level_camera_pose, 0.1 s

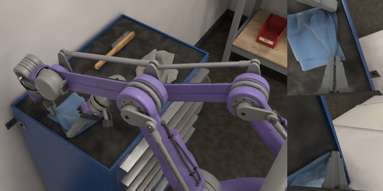R -224 994 657, -63 73 -27, -65 -69 -32, 0. L -298 994 754, 12 99 9, -78 15 -61, 3. Camera 1974, 2 77 64, 100 -2 0
R444748414437573473435431468000 L425748438512599509422515439003

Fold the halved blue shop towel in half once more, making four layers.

L425747438512599509422515439003
